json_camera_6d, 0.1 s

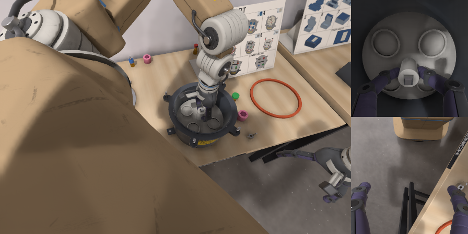R 364 165 432, 0 50 87, -57 -71 41, 126, tips 0 -74 146, 0 74 147. L 98 -16 573, 1 50 86, -31 -82 48, 24, tips 0 20 146, 0 -21 146. Base. Head 55 60. Camera 586, 0 -50 -87
{"right": {"position": [0.364, 0.165, 0.432], "rotation": [-0.819, 0.498, -0.286, -0.574, -0.708, 0.411], "gripper": 0.126, "thumb": [0.000, -0.074, 0.146], "index": [0.000, 0.074, 0.147]}, "left": {"position": [0.098, -0.016, 0.573], "rotation": [-0.952, 0.270, -0.146, -0.307, -0.820, 0.483], "gripper": 0.024, "thumb": [0.000, 0.020, 0.146], "index": [0.000, -0.021, 0.146]}, "base": [0.000, 0.000, 0.000], "head": [0.959, 1.046]}

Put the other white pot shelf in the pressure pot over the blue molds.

{"right": {"position": [0.364, 0.165, 0.432], "rotation": [-0.819, 0.498, -0.285, -0.574, -0.708, 0.410], "gripper": 0.126, "thumb": [0.000, -0.074, 0.146], "index": [0.000, 0.074, 0.147]}, "left": {"position": [0.097, -0.016, 0.572], "rotation": [-0.952, 0.270, -0.146, -0.306, -0.820, 0.484], "gripper": 0.028, "thumb": [0.000, 0.023, 0.146], "index": [0.000, -0.024, 0.146]}, "base": [0.000, 0.000, 0.000], "head": [0.959, 1.046]}
